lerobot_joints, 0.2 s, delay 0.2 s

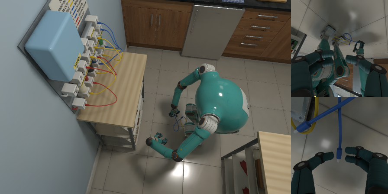R joints 68 19 -117 41 76 -23 36, 265 -164 88, -15 2 -99, 88 46 -12, 24, tips 0 -21 130, 12 20 131, -12 20 131. L joints 63 53 -52 72 -79 80 -25, 377 211 361, -54 -46 -71, 71 -70 -9, 26, tips 0 22 129, 12 -21 130, -12 -21 130. Torso joints 201. Base. Camera 475 748 2109, 7 -48 -88, -99 -15 0
{"right_j1.pos": 68.5, "right_j2.pos": 18.6, "right_j3.pos": -117.2, "right_j4.pos": 40.6, "right_j5.pos": 76.2, "right_j6.pos": -23.1, "right_j7.pos": 35.9, "right_grip.pos": 19, "right_thumb_x.pos": 0.0, "right_thumb_y.pos": -21.1, "right_thumb_z.pos": 129.6, "right_index_x.pos": 11.5, "right_index_y.pos": 20.0, "right_index_z.pos": 131.0, "right_middle_x.pos": -11.5, "right_middle_y.pos": 20.4, "right_middle_z.pos": 130.9, "left_j1.pos": 62.9, "left_j2.pos": 52.7, "left_j3.pos": -51.9, "left_j4.pos": 71.9, "left_j5.pos": -79.0, "left_j6.pos": 80.4, "left_j7.pos": -24.8, "left_grip.pos": 21, "left_thumb_x.pos": 0.0, "left_thumb_y.pos": 22.4, "left_thumb_z.pos": 129.1, "left_index_x.pos": 11.5, "left_index_y.pos": -20.8, "left_index_z.pos": 130.4, "left_middle_x.pos": -11.5, "left_middle_y.pos": -21.0, "left_middle_z.pos": 130.5, "t1.pos": 200.9, "forward.pos": 0.0, "left.pos": 0.0, "turn_left.pos": 0.0}

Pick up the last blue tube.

{"right_j1.pos": 67.0, "right_j2.pos": 17.3, "right_j3.pos": -115.6, "right_j4.pos": 36.7, "right_j5.pos": 79.3, "right_j6.pos": -23.0, "right_j7.pos": 30.6, "right_grip.pos": 19, "right_thumb_x.pos": 0.0, "right_thumb_y.pos": -21.0, "right_thumb_z.pos": 129.2, "right_index_x.pos": 11.5, "right_index_y.pos": 20.5, "right_index_z.pos": 130.2, "right_middle_x.pos": -11.5, "right_middle_y.pos": 20.2, "right_middle_z.pos": 131.2, "left_j1.pos": 62.9, "left_j2.pos": 52.7, "left_j3.pos": -51.9, "left_j4.pos": 71.9, "left_j5.pos": -79.0, "left_j6.pos": 80.4, "left_j7.pos": -24.8, "left_grip.pos": 21, "left_thumb_x.pos": 0.0, "left_thumb_y.pos": 22.3, "left_thumb_z.pos": 129.1, "left_index_x.pos": 11.5, "left_index_y.pos": -21.1, "left_index_z.pos": 130.5, "left_middle_x.pos": -11.5, "left_middle_y.pos": -20.6, "left_middle_z.pos": 130.4, "t1.pos": 200.9, "forward.pos": 0.1, "left.pos": 0.0, "turn_left.pos": 0.0}
